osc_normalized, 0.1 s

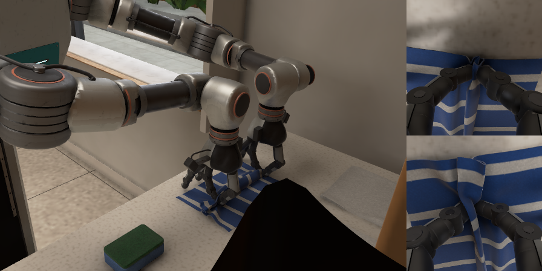R 593 113 22, 0 0 -100, -96 29 0, 0, tips 0 -10 145, 23 85 142, 0 7 146, -23 87 141. L 635 276 20, 0 0 -100, 97 -24 0, 0, tips 0 11 144, 23 -82 143, 0 -6 146, -23 -85 142. Base. Camera 866 -517 535, -40 79 -47, 88 48 5

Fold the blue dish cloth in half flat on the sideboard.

[-0.042, 0.009, 0.070, 0.010, 0.033, 0.001, 1.00, 0.000, 0.000, 0.000, 0.000, 0.000, 0.000, 0.000, 0.000, 0.000, 0.000, 0.000, 0.000, -0.045, 0.009, 0.073, 0.000, 0.019, -0.013, 1.00, 0.000, 0.000, 0.000, 0.000, 0.000, 0.000, 0.000, 0.000, 0.000, 0.000, 0.006, 0.003, 0.000, 0.000, 0.000]
